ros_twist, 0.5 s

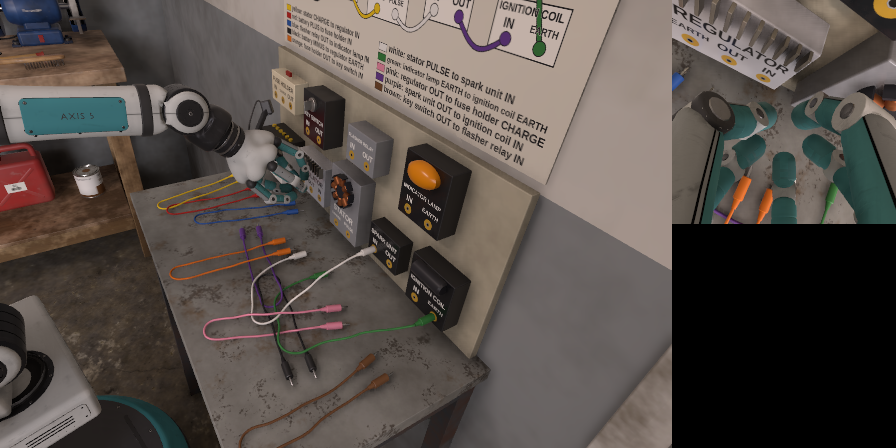R 605 -146 123, 68 -26 -69, -54 -81 -23, 28, tips 0 -22 147, 21 -7 146, 13 18 147, -13 18 147, -21 -7 147. Base. Camera 145 -693 553, 59 55 -59, 71 -70 5

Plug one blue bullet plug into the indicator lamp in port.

twist: {linear: {x: 0.012, y: 0.017, z: -0.015}, angular: {x: 0.00, y: 0.00, z: -0.02}}
gripper: {position: 0.029}
thumb: {thumb_x: 0.000, thumb_y: 0.000, thumb_z: 0.000}
index: {index_x: 0.000, index_y: 0.000, index_z: 0.000}
middle: {middle_x: 0.000, middle_y: 0.000, middle_z: 0.000}
ring: {ring_x: 0.000, ring_y: 0.000, ring_z: 0.000}
little: {little_x: 0.000, little_y: 0.000, little_z: 0.000}
cmd_vel: {linear: {x: 0.000, y: 0.000}, angular: {z: 0.000}}
